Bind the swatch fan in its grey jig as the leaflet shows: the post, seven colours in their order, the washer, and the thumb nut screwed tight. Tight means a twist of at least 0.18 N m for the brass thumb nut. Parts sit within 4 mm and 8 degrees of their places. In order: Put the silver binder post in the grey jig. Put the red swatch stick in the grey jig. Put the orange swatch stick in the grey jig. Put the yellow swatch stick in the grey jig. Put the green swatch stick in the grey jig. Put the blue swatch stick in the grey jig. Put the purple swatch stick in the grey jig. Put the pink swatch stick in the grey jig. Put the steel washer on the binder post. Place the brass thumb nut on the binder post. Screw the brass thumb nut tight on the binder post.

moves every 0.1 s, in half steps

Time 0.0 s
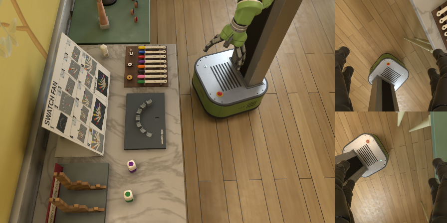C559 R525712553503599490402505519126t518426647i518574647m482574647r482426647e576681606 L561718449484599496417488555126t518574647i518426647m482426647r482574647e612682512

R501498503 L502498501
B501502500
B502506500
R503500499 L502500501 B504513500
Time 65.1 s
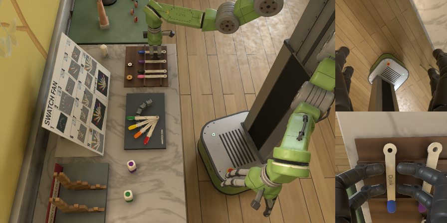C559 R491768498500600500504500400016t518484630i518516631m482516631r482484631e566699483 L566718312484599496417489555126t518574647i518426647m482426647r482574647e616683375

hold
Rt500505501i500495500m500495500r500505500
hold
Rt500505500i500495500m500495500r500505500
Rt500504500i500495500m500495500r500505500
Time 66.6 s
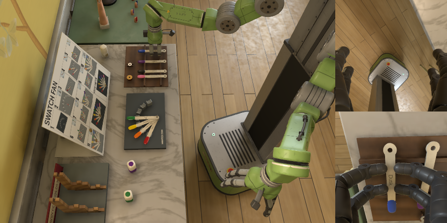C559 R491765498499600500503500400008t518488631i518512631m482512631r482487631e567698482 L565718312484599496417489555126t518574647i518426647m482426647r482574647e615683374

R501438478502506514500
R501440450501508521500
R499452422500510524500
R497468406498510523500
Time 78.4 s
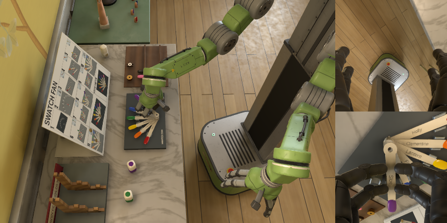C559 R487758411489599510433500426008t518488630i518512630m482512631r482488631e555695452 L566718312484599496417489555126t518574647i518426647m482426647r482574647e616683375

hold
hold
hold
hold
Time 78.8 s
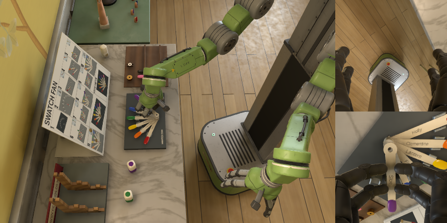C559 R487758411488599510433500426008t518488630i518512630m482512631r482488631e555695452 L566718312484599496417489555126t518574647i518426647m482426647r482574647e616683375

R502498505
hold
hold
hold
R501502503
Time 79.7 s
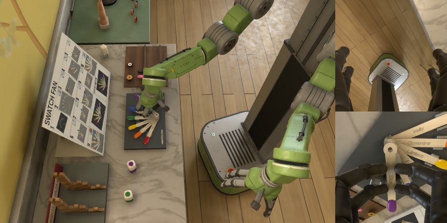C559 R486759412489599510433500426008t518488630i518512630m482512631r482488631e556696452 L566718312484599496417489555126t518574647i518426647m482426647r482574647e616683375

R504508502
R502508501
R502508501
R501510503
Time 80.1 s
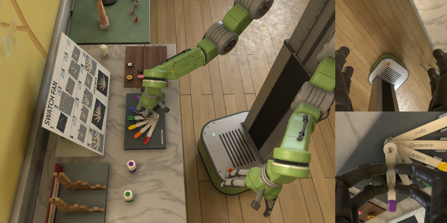C559 R487761412489599510432500426008t518488630i518512630m482512631r482488631e556696452 L566718312484599496417489555126t518574647i518426647m482426647r482574647e616683375

R501510503499500497500
hold
R500500500498500499500
hold
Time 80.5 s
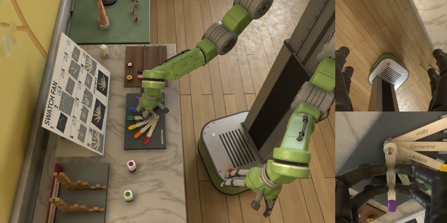C559 R487763412490599510432501426008t518488630i518512630m482512631r482488631e555696452 L566718312484599496417489555126t518574647i518426647m482426647r482574647e616683375

R501498503
R501498503498500499500
R501504503492500494500
R498510504486500487500
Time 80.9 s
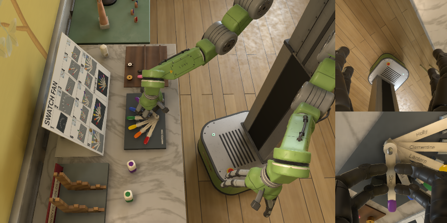C559 R487763412492599507433500426008t518488630i518512630m482512631r482488631e555696452 L566718312484599496417489555126t518574647i518426647m482426647r482574647e616683375

R498510504487500485500
R501506503492500489500
R501502503495500496500
hold
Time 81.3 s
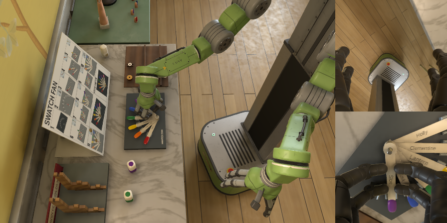C559 R487765412500600501432500426008t518488630i518512630m482512630r482488631e552695453 L565718312484599496417489555126t518574647i518426647m482426647r482574647e616683375

hold
hold
hold
R501498503t500504498i500492495m500491495r500509495
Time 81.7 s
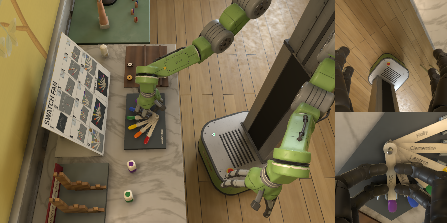C559 R487765412499600501433500426008t518488630i518512630m482512631r482488631e552695453 L566718312484599496417489555126t518574647i518426647m482426647r482574647e616683375

Rt500502499i500497498m500497498r500503498
R501496503t500499500i500501500m500501500r500499500
R501492503
R501480503499498502500t500497500i500502500m500503500r500498500
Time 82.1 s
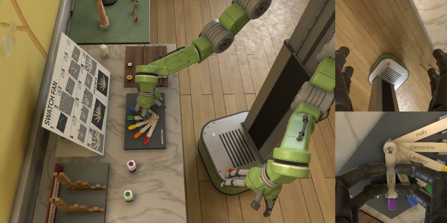C559 R486764412499600501433500426010t518487630i518513630m482513631r482487631e552695453 L566718312484599496417489555126t518574647i518426647m482426647r482574647e616683375

R502468505498496504500t500497500i500503500m500504500r500496500
R506464520498488510500t500497500i500503500m500503500
R508468539496480518500
R510478555496476522500
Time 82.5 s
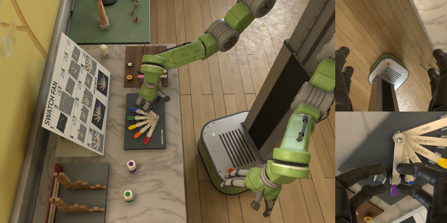C559 R487757417490599498441492420016t518484630i518516630m482516631r482484631e558698458 L565718312484599497417489555126t518574647i518426647m482426647r482574647e616683375

R511488562500474524500
R511498567502474523500
R510502569505472522500
R512504569509472519500
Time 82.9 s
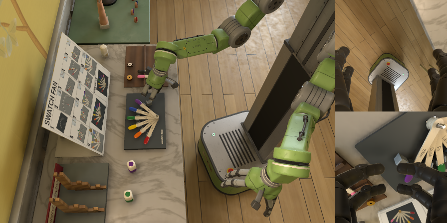C559 R488756429476597496458485411016t518484630i518516630m482516631r482484631e572703468 L566718312484599496417489555126t518574647i518426647m482426647r482574647e616683374

R513504572510470516500
R514504575512470512500
R516504576514470509500
R515506577515470505500
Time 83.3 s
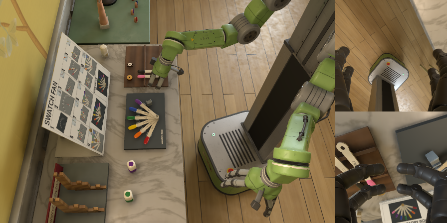C559 R491757447467594497483491402016t518484630i518516630m482516631r482484631e583705475 L566718312484599496417489555126t518574647i518426647m482426647r482574647e615683374

R514506575515470500500
R512506569512472497500
R510506560510474493500
R508504535507484494500
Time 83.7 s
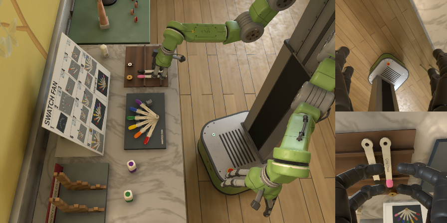C559 R493759460470595498503499400016t518484630i518516630m482516631r482484631e587705477 L566718312484599496417489555126t518574647i518426647m482426647r482574647e615683374

hold
R502500501
hold
R502500501501502498500
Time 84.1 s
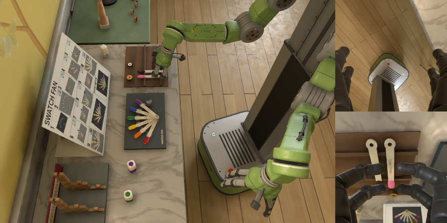C559 R494759461471596499503500400016t518484630i518516630m482516631r482484631e587705477 L566718312484599496417489555126t518574647i518426647m482426647r482574647e615683374

R496508503501500487500
R490518502500500476500
R488524501500500471500
R493524501500500471500
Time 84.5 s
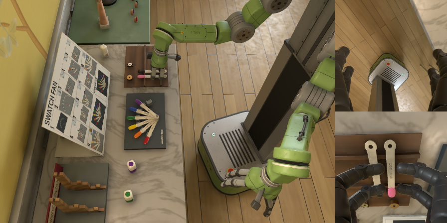C559 R492763461487599500503500400016t518484630i518516630m482516631r482484631e578704475 L565718312484599496417489555126t518574647i518426647m482426647r482574647e615683374

R497524501501500474500
R500522500501500478500
R502518501501500487500
R504514502500500496500
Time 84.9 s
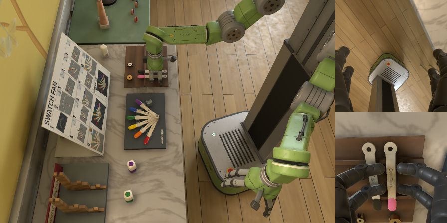C559 R492767461500600500503500400016t518484630i518516630m482516631r482484631e568702474 L565718312484599496417489555126t518574647i518426647m482426647r482574647e616683375

hold
hold
hold
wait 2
Rt500506500i500495500m500495500r500505500
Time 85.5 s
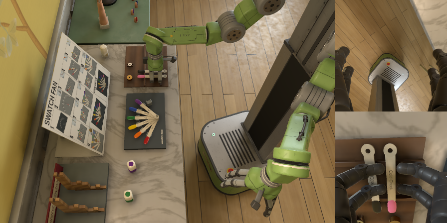C559 R492768461500600500503500400016t518484630i518516630m482516631r482484630e568702474 L566718312484599496417489555126t518574647i518426647m482426647r482574647e615683374

hold
Rm500495500
Rt500503500i500495500m500495500r500505500
Rt500500499i500498499m500498499r500502499
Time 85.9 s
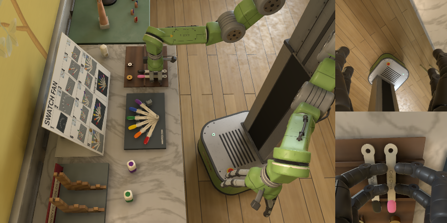C559 R492768461500600500503500400008t518488631i518512631m482512632r482488631e568702474 L566718312484599496417489555126t518574647i518426647m482426647r482574647e616683374

Rt500503497i500493496m500493496r500506496
Rt500506495i500490493m500489493r500511493
Ri500489493r500512493
R499498502m500489493
R500484500
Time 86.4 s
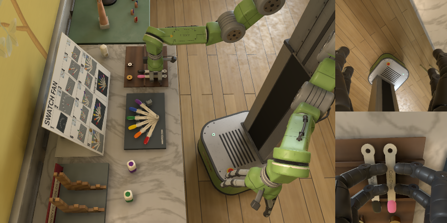C559 R492768461500600500503500400008t518488630i518512631m482512631r482488631e568702474 L566718312484599496417489555126t518574647i518426647m482426647r482574647e615683374

R502468501499502502500
R503452499498512510500
R501444494498524519500
R500446480496530522500
